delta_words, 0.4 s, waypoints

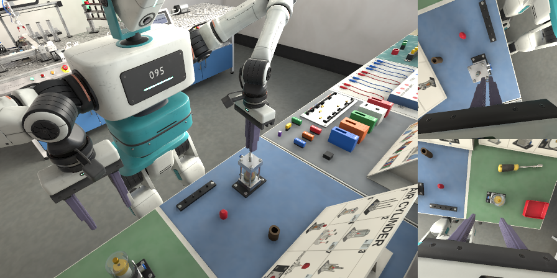R -256 451 298, 0 100 0, -76 0 -65, 71. L 104 527 576, 0 100 0, -50 0 86, 9. Base. Camera 684, -4 65 76, 100 7 0

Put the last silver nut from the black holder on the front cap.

R left 1 up 1 tipaway 0 L down 10 ccw 8 close 9 B500500500
